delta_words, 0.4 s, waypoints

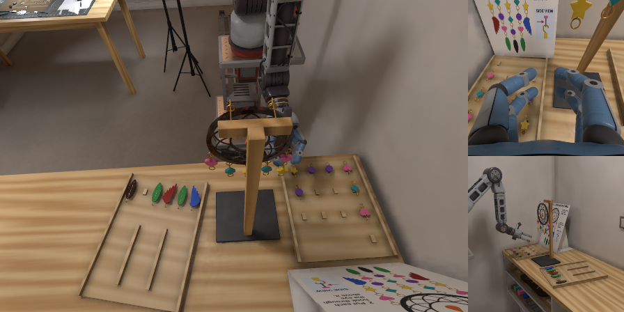R 141 568 364, 13 49 -86, -99 -1 -15, 29, tips 18 -22 147, 18 23 147, -18 22 147, -18 -22 147. Base. Camera 1551, -2 83 56, 100 2 0

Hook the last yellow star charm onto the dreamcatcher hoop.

R right 17 down 66 away 73 tipaway 27 ccw 2 tipleft 4 open 1t500501500i500500500m500500500r500499500 B500500500
